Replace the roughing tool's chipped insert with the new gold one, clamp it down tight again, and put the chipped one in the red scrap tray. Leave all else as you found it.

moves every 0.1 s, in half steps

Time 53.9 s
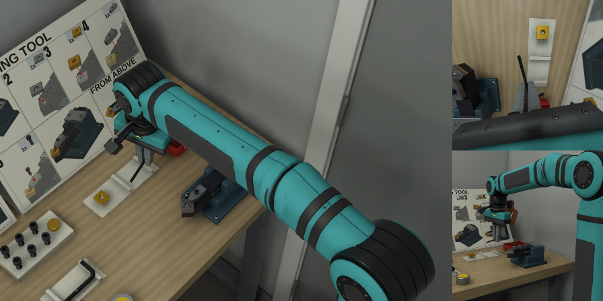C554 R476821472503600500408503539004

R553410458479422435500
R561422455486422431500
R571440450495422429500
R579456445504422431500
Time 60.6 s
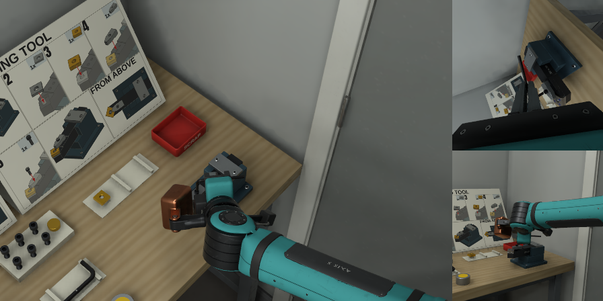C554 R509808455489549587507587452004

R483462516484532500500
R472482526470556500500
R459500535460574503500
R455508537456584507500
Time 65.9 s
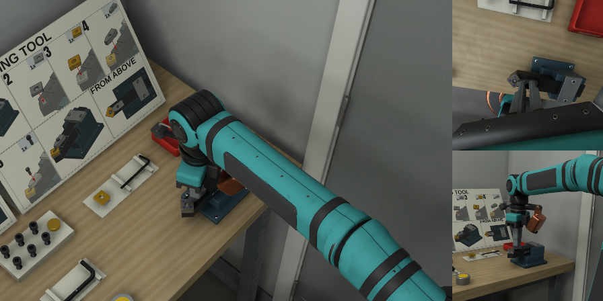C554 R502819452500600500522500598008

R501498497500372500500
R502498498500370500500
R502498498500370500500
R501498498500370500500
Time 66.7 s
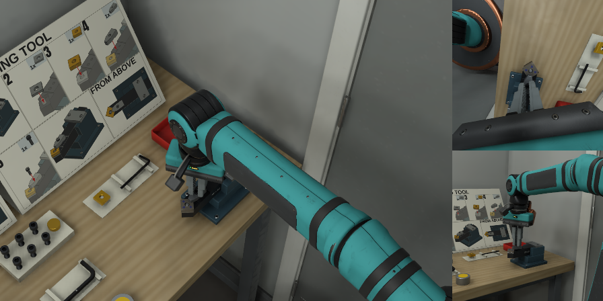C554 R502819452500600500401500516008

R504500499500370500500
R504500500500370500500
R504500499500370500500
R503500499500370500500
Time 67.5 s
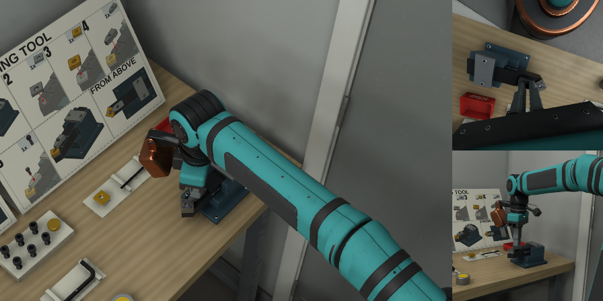C554 R502819452500600500491500400008

R502500500500370500500
R502500500500370498500
R504500501500370498500
R503500499500370500500
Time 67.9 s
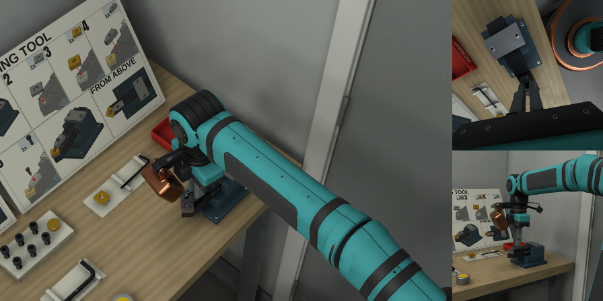C554 R502819452500600500567500426008

R503502500500370500500
R503502500500370500500
R503502501500370500500
R503502501499370498500
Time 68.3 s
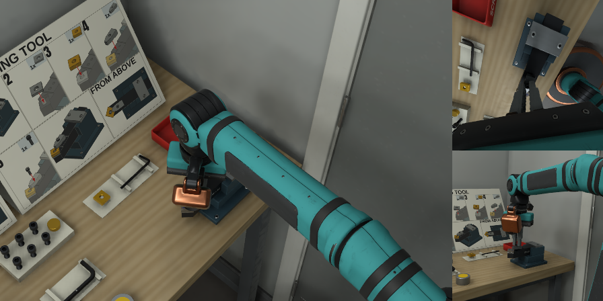C554 R502819452499600500600501498008

R504502500502372498500
R504502500502402498500
R502502501502446501500
hold
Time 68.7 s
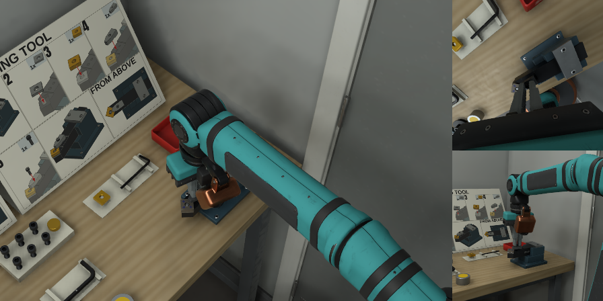C554 R502819452499600500587500550008

R503502499
hold
R503502499500502500514
R503502499500522500507
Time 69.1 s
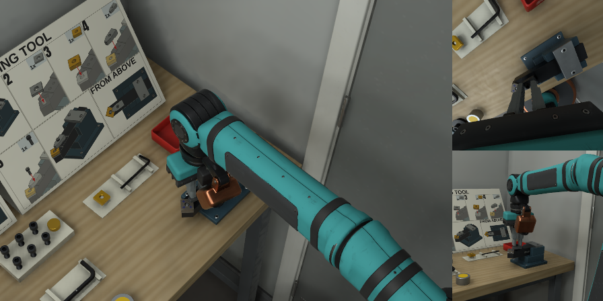C554 R502819452499600500587500549022

R503502499500550500500
R501498498500586500500
R501498498500612500500
R501498498500626500500
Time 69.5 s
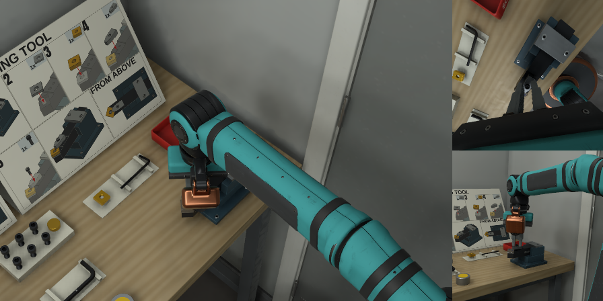C554 R502819452500600500600500497015

R502498498500632500500
R502498500500632500500
R502498499500632500500
R502498499500632500500
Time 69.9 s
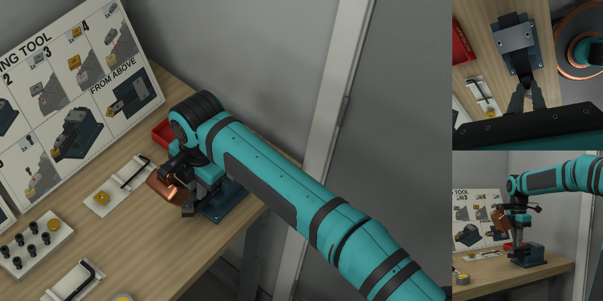C554 R502820452501600500565500424015

R501498499501634501500
R501498498502634501500
R501498498499632502500
R502498498500632502500
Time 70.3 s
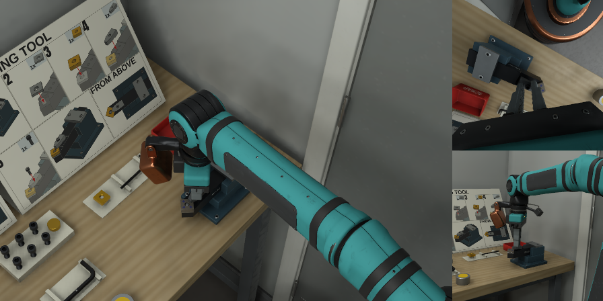C554 R502820452500600500488500401015

R502498498500632500500
R502496498502632500500
R499498498500632500500
R500498497500632500500
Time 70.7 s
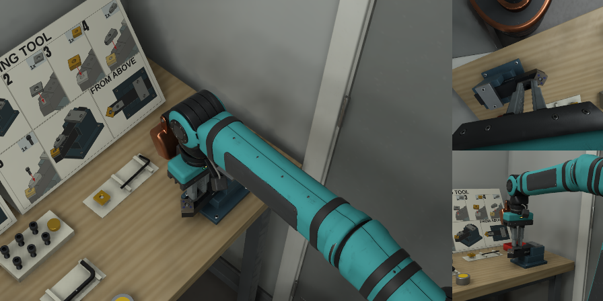C554 R502819452500600500418500442015

R501498498500634500500
R501498498500634500500
R502496501500632500500
R502498500500632500500
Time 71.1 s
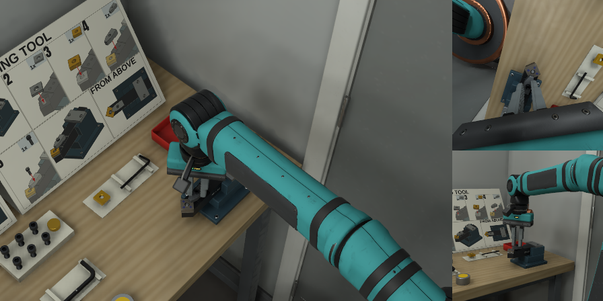C554 R502819452500600500402500522015

R502498500500632498500
R500498500502632499500
R499498498502632499500
R500498497500632500500
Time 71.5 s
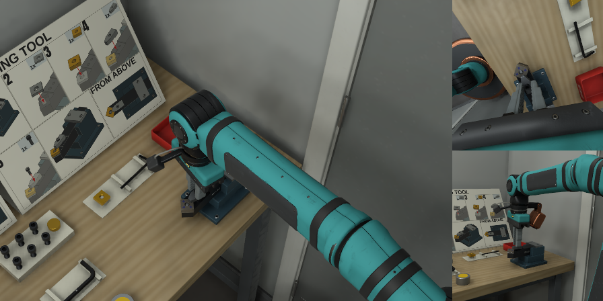C554 R502819452500600501450499587015

R501498498500634500500
R501498498500634500500
R500498498500608500500
R502498498498562500500
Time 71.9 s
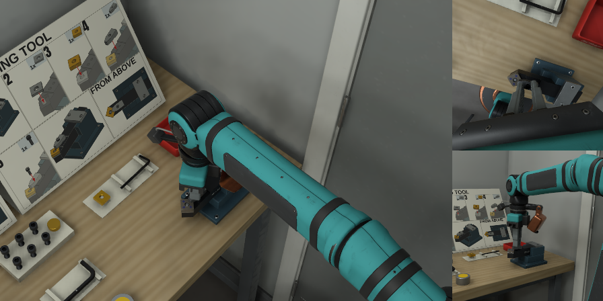C554 R502819452500600500523499597015

hold
R502498499500504500500
hold
hold
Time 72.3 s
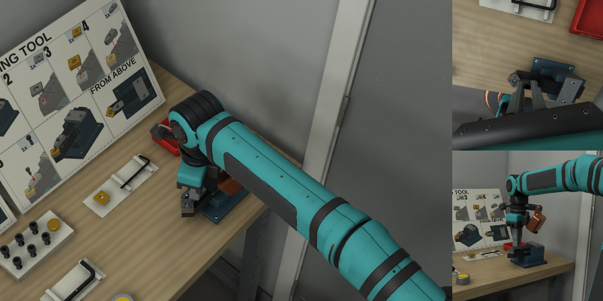C554 R502819452500600500528500596015

hold
R502498499500470500484
R502496499500438500500
R501496498500404500500
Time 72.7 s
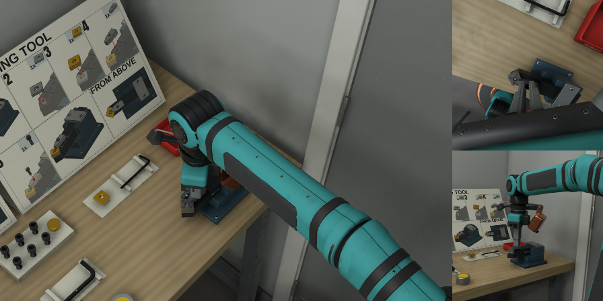C554 R502819452500600500505500600008

R502496498500384500500
R502496498500372500500
R502498498500368500500
R503498499500368500500
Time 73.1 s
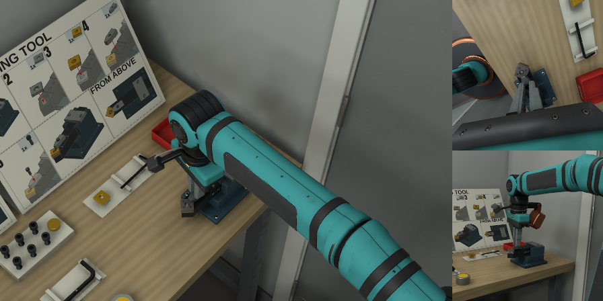C554 R502819452500600500432500574008

R501498498500368500500
R503498497500368500500
R502498499500366500500
R502498499500366500500
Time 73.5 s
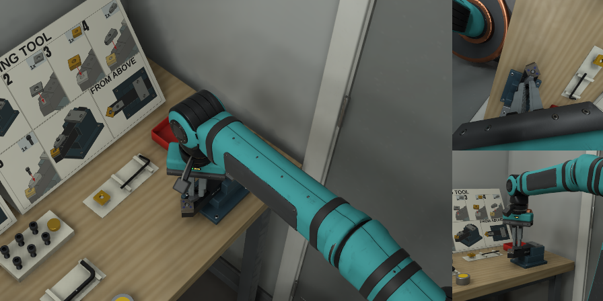C554 R502819452500600500400500499008

R502498498500368500500
R502498498500368500500
R503498499500368500500
R503498499500366500500
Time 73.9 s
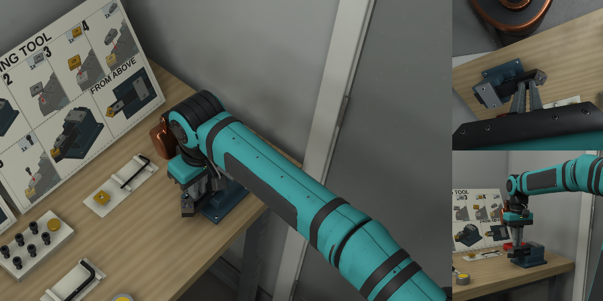C554 R502819452500600500433500426008

R503498500500368500500
R502498499500368500500
R502498499500368500500
R502498500500366500500
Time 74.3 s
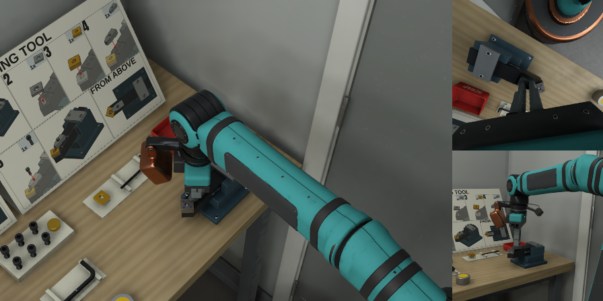C554 R502819452500600500510500401008

R502498498500368500500
R502498498500368500500
R503498499501368498500
R503498500501366498500
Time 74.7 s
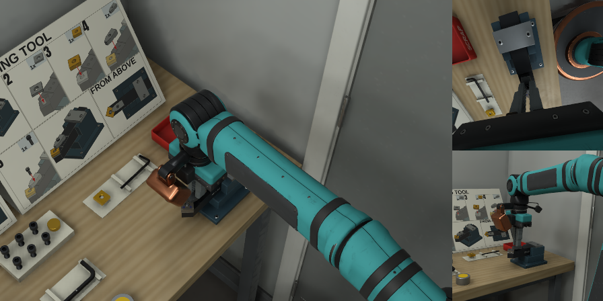C554 R502819452500600500580501441008

R503498500501368499500
R503500498499368498500
R504498499499368498500
R504498498500370498500
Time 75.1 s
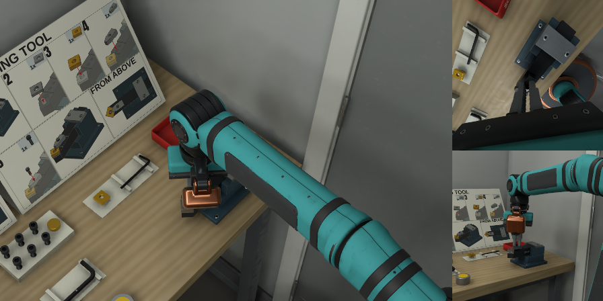C554 R502819452499600500598501520008

R502498498500404498500
R502498499501450498500
hold
R503498499500498500500
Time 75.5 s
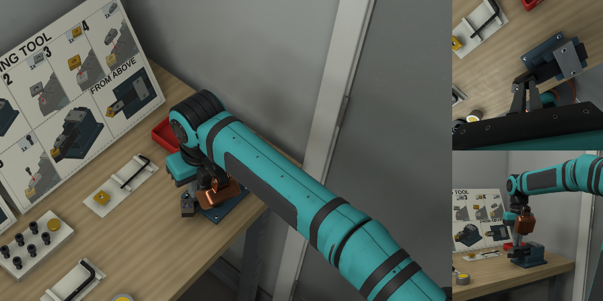C554 R502819452500600500587500550008

hold
hold
R504498498500530500514
R504498498500562500508
R503498499500598500500
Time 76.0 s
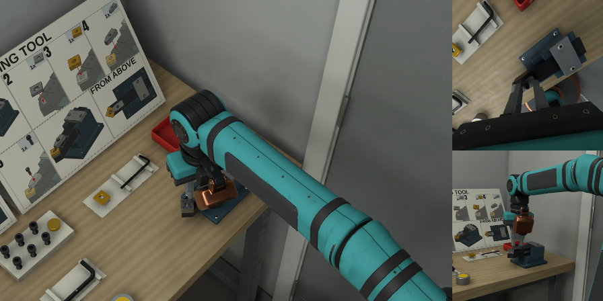C554 R502819452500600500593500536021

R500500500500618500500
R500500500500630500500
R500498498500632500500
R502498498500632500500
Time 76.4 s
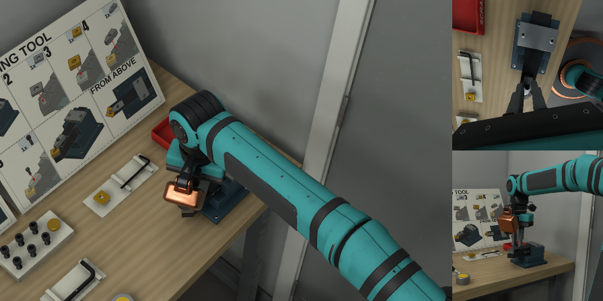C554 R502819452500600500592500461016

R501498497500632500500
R502498499501632502500
R501498499501632501500
R501498498502632501500
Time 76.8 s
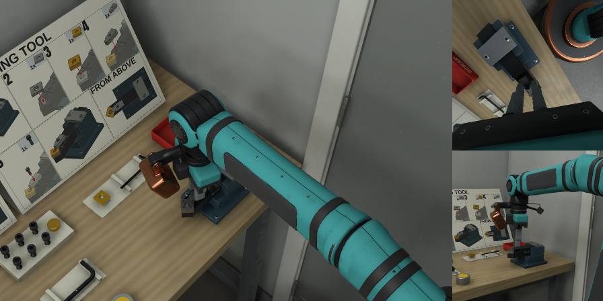C554 R502819452500600500533500406016

R501498498500632500500
R500498500500634500500
R502498500500634500500
R502498499501632502500
